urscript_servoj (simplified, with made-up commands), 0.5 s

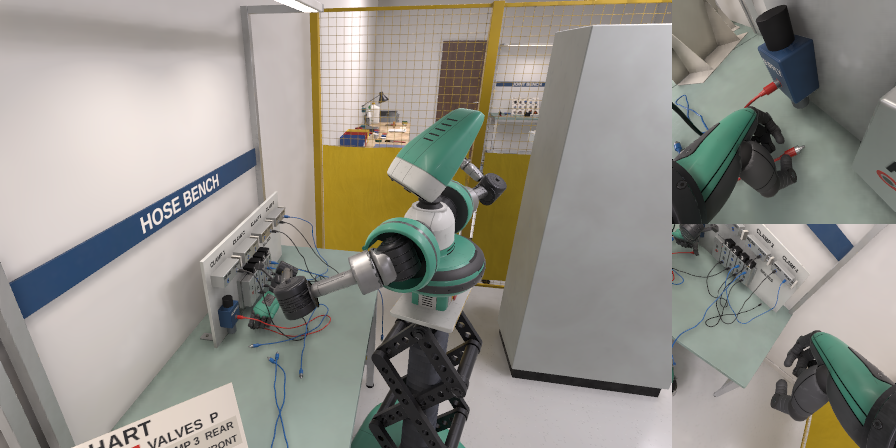R joints 99 116 -65 111 115 -86 -24, 287 -482 384, 0 0 -100, 91 42 0, 11, tips 17 29 107, 18 65 108, 7 44 74, -10 41 66, -22 39 59. L joints 66 34 -89 84 38 -100 155, 521 238 15, 27 3 -96, 10 -100 0, 9, tips 17 -30 107, 18 -64 108, 6 -44 74, -10 -40 66, -22 -39 60. Torso joints 338. Base. Camera -275 1049 886, 46 -79 -40, -87 -50 -1
right: servoj([1.7364, 2.0178, -1.1390, 1.9364, 2.0145, -1.5094, -0.4151])
right: rq_move(227)
right: set_thumb([0.017, 0.029, 0.107])
right: set_index([0.018, 0.065, 0.108])
right: set_middle([0.007, 0.044, 0.074])
right: set_ring([-0.010, 0.041, 0.066])
right: set_little([-0.022, 0.039, 0.059])
left: servoj([1.1485, 0.5961, -1.5496, 1.4738, 0.6676, -1.7539, 2.7120])
left: rq_move(232)
left: set_thumb([0.017, -0.030, 0.107])
left: set_index([0.018, -0.064, 0.108])
left: set_middle([0.006, -0.044, 0.074])
left: set_ring([-0.010, -0.040, 0.066])
left: set_little([-0.022, -0.039, 0.060])
set_torso([0.338])
set_base([0.000, 0.000, 0.0000])

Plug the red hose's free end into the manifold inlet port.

right: servoj([1.7356, 2.0193, -1.1431, 1.9381, 2.0139, -1.5057, -0.4165])
right: rq_move(228)
right: set_thumb([0.017, 0.028, 0.107])
right: set_middle([0.006, 0.044, 0.074])
right: set_ring([-0.010, 0.040, 0.065])
right: set_little([-0.021, 0.039, 0.058])
left: servoj([1.1351, 0.5693, -1.5740, 1.4057, 0.6721, -1.7011, 2.7297])
left: rq_move(233)
left: set_middle([0.006, -0.044, 0.073])
left: set_little([-0.021, -0.039, 0.060])
set_torso([0.339])
set_base([0.000, 0.000, -0.0002])
